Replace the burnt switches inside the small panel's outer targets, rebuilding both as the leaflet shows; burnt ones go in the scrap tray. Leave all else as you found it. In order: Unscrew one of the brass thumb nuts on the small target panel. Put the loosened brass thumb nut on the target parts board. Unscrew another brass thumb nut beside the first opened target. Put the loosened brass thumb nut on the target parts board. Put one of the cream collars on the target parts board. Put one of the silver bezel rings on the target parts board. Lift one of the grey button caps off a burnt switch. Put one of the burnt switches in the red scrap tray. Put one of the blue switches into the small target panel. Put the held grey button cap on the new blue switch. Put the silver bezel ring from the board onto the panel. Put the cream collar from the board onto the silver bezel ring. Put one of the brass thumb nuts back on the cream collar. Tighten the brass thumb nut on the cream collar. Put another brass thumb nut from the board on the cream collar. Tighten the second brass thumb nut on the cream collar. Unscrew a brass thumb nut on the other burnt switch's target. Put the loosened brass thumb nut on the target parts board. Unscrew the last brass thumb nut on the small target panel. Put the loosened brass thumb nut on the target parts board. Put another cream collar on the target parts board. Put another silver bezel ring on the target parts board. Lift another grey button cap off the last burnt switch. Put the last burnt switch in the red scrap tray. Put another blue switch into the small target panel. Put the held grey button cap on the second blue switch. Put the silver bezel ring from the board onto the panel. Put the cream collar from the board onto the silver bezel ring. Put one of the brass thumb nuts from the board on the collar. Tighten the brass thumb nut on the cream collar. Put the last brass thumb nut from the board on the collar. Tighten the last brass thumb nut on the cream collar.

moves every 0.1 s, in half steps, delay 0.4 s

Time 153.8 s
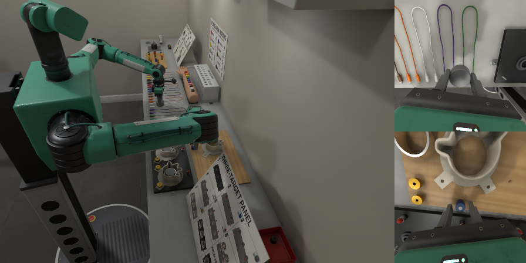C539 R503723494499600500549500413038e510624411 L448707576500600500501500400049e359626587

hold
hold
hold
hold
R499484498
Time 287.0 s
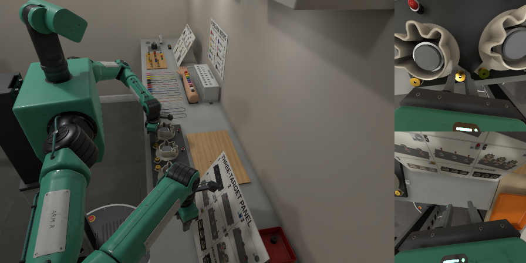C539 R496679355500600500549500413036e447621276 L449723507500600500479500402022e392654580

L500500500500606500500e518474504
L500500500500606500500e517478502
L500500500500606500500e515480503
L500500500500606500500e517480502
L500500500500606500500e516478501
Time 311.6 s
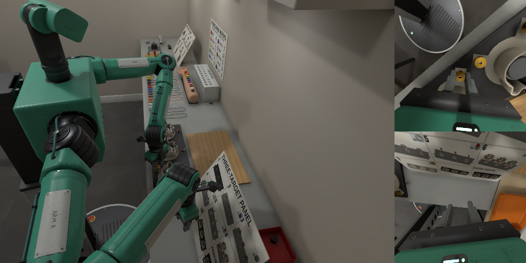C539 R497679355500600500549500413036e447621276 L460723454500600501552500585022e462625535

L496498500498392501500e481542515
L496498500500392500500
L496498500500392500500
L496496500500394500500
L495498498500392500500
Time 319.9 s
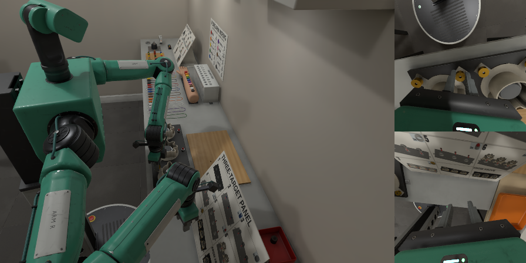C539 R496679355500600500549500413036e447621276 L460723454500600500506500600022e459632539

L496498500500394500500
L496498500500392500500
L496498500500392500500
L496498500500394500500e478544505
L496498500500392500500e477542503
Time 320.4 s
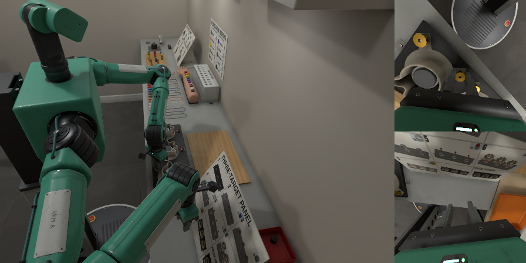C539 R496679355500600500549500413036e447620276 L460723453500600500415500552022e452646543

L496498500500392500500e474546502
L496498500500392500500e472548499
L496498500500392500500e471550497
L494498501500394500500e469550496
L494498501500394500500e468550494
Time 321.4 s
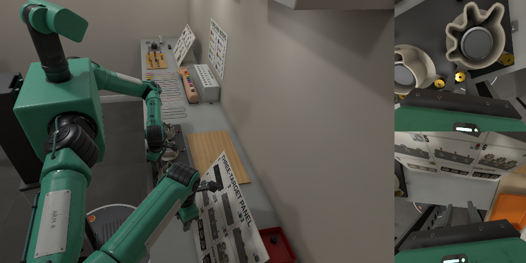C539 R497679355500600500549500413036e447621276 L460723454500600500475500403022e439668544

L495498498500392500500e461550477
L495496498500400500500e463548476
L495496498500436500500e477530485
Le492512493
hold
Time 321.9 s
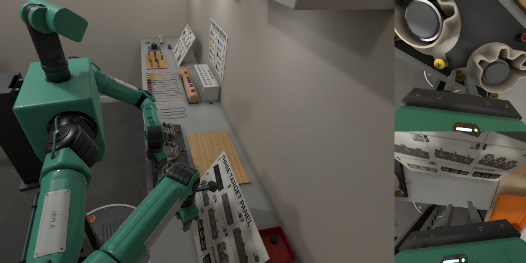C539 R496679355500600500549500413036e447621276 L460723454500600500566500425022e430681540

hold
L495496498500500500514
L495496498500500500510
hold
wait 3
L499500503
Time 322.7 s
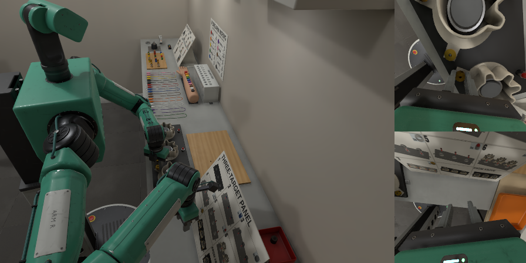C539 R497679355500600500549500413036e447621276 L460723454500600500594500465022e425688537

hold
hold
hold
L498498501500544500500
L498500501500586500500
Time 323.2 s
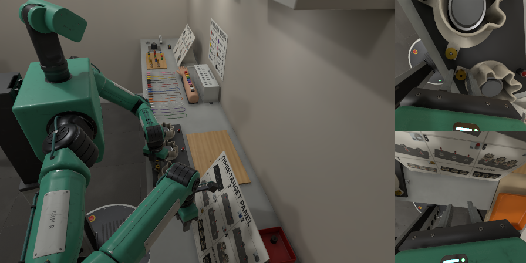C539 R496679355500600500549500413036e447620276 L460722453500600500594500465032e425688537

L498498501498602501500e540450524
L498498501498606501500e542448523
L498498501500606500500e540448520
L496498502500606500500e535450516
L496498500498606501500e533450512
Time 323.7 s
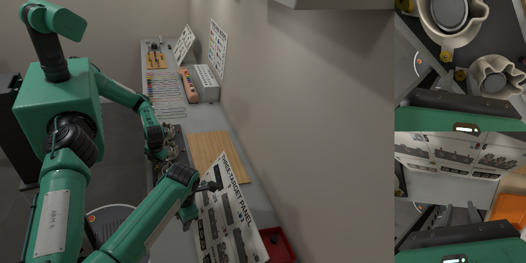C539 R496679355500600500549500413036e447620276 L460723453500600501578500438032e428684539

L498498501498606501500e532452510
L498498501500606500500e532452506
L498498501500606500500e531452504
L498498501500606500500e530450502
L496498502500604500500e528452501
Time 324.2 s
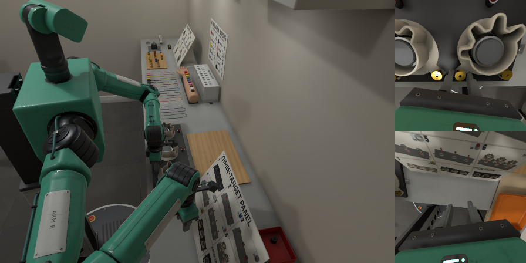C539 R496679355500600500549500413036e447621276 L459723453500600500492500400032e438670544

L499498503500606500500e527452500
L498498501500606500500e526452498
L498498501500606500500e525454496
L498498501500606500500e524454494
L498498501500606500500e525454492
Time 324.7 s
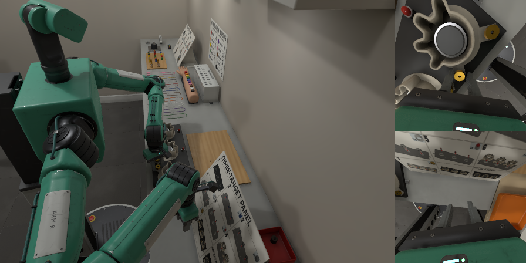C539 R496679355500600500549500413036e447621276 L459723453500600500413500451032e446657545

L498498501500604500500e524454490
L496500500500606500500e523456488
L498498501500606500500e520454487
L498498501500606500500e519454485
L498498501500606500500
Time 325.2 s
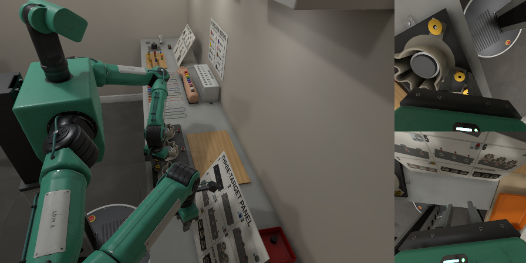C539 R496679355500600500549500413036e447621276 L460723454500600500411500546032e453645543

L498500501500604500500
L498498501500604500500
L498498501500606500500
L498498501498606501500
L498498501498604501500
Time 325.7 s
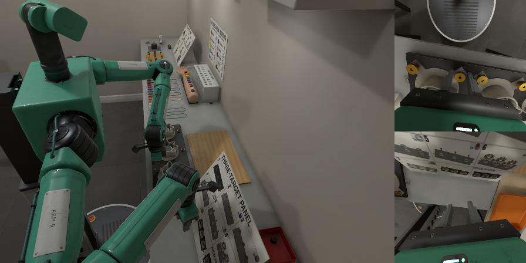C539 R496679355500600500549500413036e447620276 L459723454500600500498500600032e459631538

L496498502500598500500
L496498500500562500500
L498498501500524500500
hold
hold
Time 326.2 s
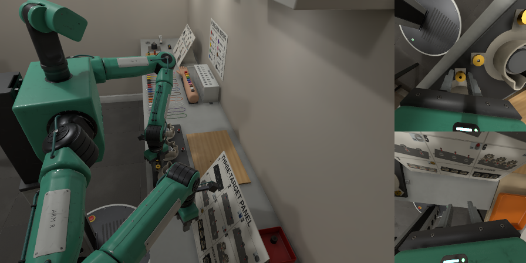C539 R496679355500600500549500413036e447620276 L460723454500600500576500565032e463622534

L496500500500498500468
hold
hold
L495498498
hold
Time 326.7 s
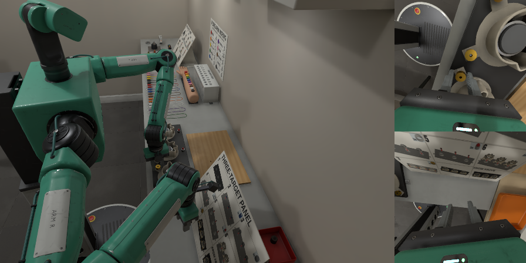C539 R496679355500600500549500413036e447620276 L460723454500600500591500541032e464618532

hold
L495494498500484500500
L495492498500466500500
L496490500500436500500
L496490500500412500500
L496490500500398500500
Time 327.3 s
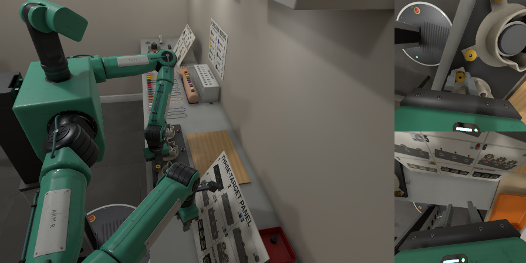C539 R496679355500600500549500413036e447620276 L460723454500600500591500542022e464618532

L496490500500398500500
L497490499500398500500
L496490500500396500500e485532519
L496488500499396498500
L496488502500396500500
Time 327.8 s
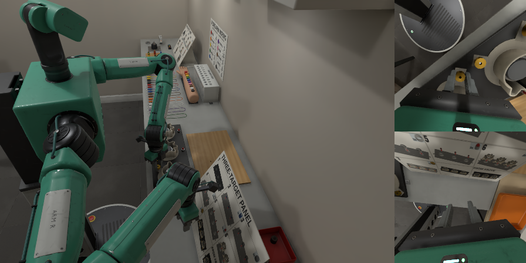C539 R497679355500600500549500413036e447620276 L460723454500600500550500587022e461626536

L498488501500396500500
L498488501500398500500
L498488501500396500500
L496488502500398500500
L496488502500398500500e482532509
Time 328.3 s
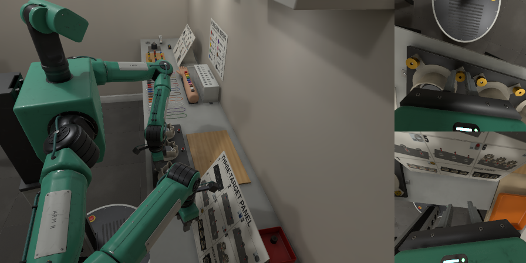C539 R497679355500600500549500413036e447621276 L460723453500600500451500587022e456639542

L496488502500398500500
L496488502500396500500
L496490502500396500500
L496498502500400500500
L496500502501398502500
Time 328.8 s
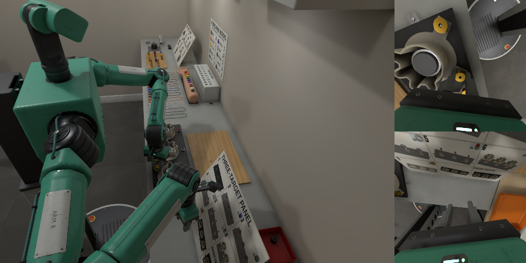C539 R497679355500600500549500413036e447621276 L460723453500600500402500520022e451648544

L496500502501398502500e478542498
L496500502500398500500e478542496
L496498500500398500500e473544496
L496498500500404500500e471542492
L496500500500438500500e481528494
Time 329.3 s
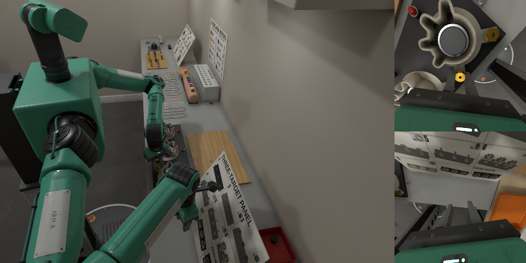C539 R496679355500600500549500413036e447621276 L460721453500600500433500425022e443661545

hold
L496500500
hold
L496496500
L494484501
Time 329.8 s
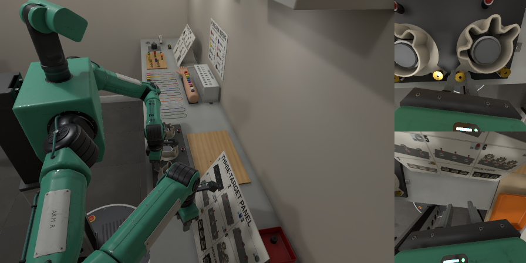C539 R496679355500600500549500413036e447620276 L460721453500600500501500400022e438669544

L494470501
L497450504
L504438507500502500500
L518440522500514500500
L532454540500528500500
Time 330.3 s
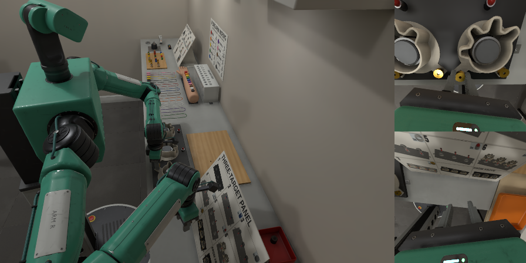C539 R496679355500600500549500413036e447621276 L459719454500600500502500400022e438669544

L543472552500534500500
L547488555500536500500
L544496549500536500500
L543500543500536500500
L540500542502536499500
